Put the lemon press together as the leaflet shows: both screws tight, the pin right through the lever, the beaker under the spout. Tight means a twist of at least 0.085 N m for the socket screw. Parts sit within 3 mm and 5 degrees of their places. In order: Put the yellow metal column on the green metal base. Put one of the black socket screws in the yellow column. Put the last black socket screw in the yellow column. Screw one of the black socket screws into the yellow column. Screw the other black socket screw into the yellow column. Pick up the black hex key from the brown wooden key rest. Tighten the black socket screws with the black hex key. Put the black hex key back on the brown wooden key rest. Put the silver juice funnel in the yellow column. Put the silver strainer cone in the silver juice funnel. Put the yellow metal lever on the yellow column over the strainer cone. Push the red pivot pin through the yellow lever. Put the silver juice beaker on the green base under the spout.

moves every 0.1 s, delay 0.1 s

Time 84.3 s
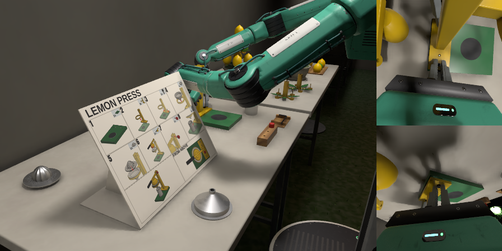C522 R519615585499586449600501501008e602532638 L507615563533586540578499437009e542554466

R500499500499543499500 L503501499501555500500
R501499500500534499500e498476509 L503500499501548500500
R502499500499523500514 L502500499501537501514
R502499499499505499507 L501500499501509501507
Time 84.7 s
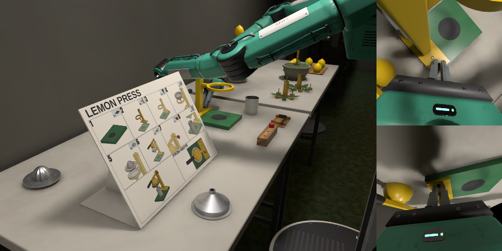C522 R518615585468586460580501440009e606523648 L507615562552585504510499400009e539543493

R503499499500487499500 L502499501501480501500
R502499498501474499500 L501500499501461501500
R502499497501465499500e495525484 L500500500500451500500e500523442
R503499498500457500500 L500500500500446500500
